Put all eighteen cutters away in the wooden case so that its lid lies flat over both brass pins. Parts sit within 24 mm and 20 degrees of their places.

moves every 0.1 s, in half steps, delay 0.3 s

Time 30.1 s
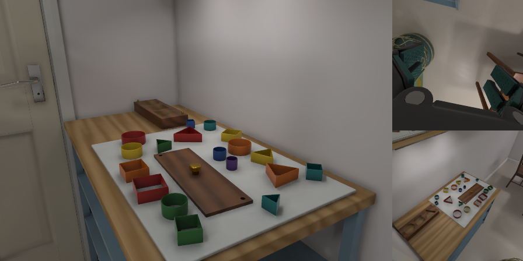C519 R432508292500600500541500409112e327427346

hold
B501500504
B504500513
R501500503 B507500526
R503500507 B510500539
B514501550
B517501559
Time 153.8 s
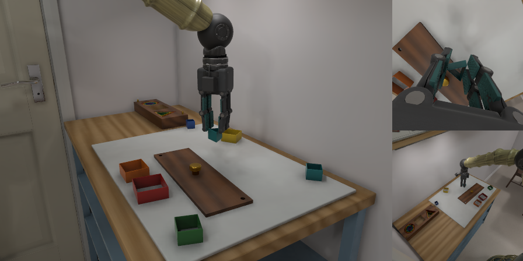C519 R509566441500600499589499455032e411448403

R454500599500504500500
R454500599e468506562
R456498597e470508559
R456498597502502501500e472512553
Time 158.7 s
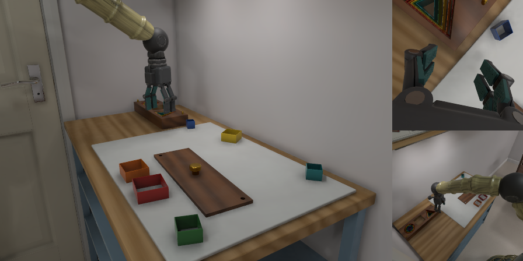C519 R465572507500600501577501437080e380453445

R504498392499514502500e494474456
R506498393497516501500
R505498394498516499500
R506500393498516499500
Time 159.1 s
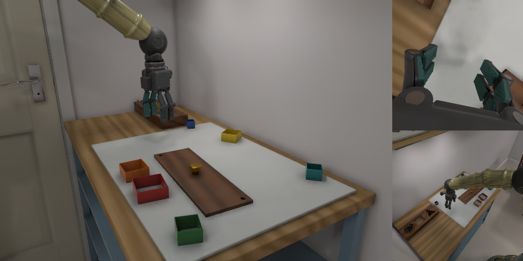C519 R466572483500600501569500428080e379445434

R507500391497516501500
R506498393497516501500
R505498394498516499500
R504498392500514500500
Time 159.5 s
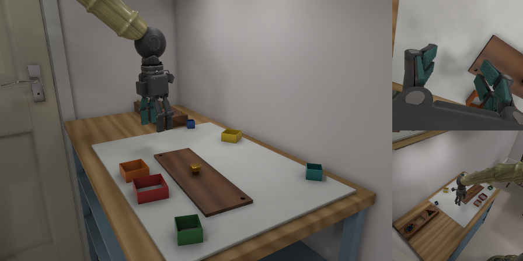C519 R467572459500600501560500420080e378440424

R504500392500514500500e501486461
R506500393498516499500e500490467
R504498396497516501500e502490463
R505500394497516501500e506494468
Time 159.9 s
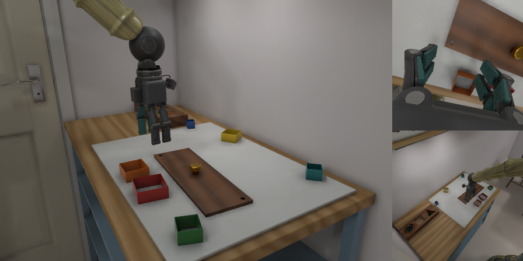C519 R468572435500600501550501414080e379436412

R506506400497514501500e506500494
R506514414498510499500e511504502
R503520438498506499500
R502522463
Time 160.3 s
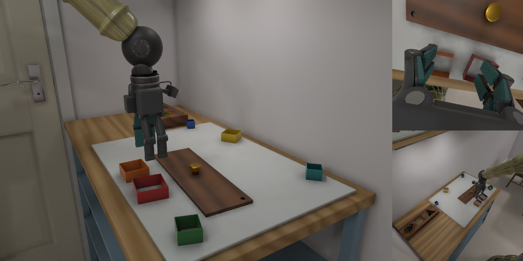C519 R470572412500600501539501408080e380433403

R502518485
R501508498
hold
R498498499
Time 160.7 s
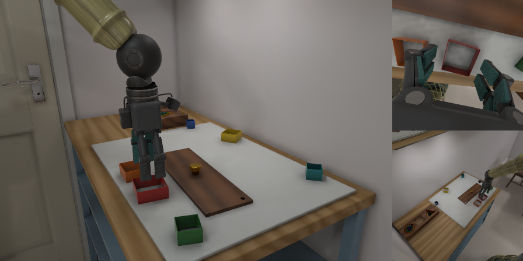C519 R470576397500600501535501406080e384434400

hold
R500508500
R500522500
R498530499
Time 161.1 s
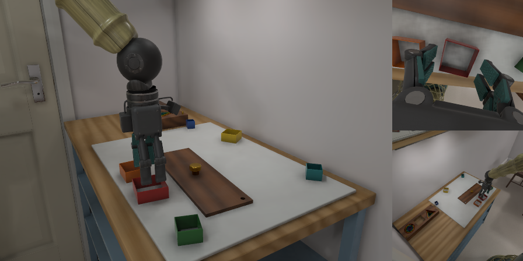C519 R470577397500600500535500406080e385435401

R500530500
R499520502
hold
hold
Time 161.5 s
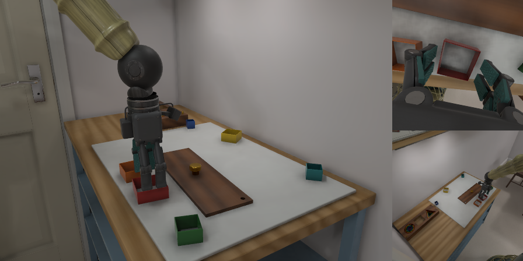C519 R471581397500600500535500406080e388436400

hold
R500500500500500500484
hold
hold
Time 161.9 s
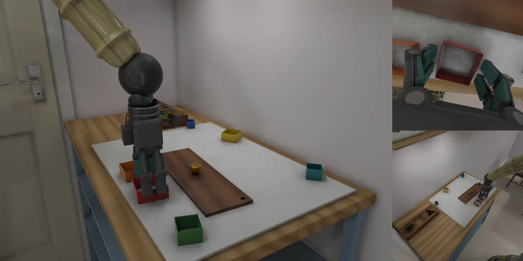C519 R470584397500600500535500406080e390436401

hold
R498484499
R498456499
R496432514e448484519
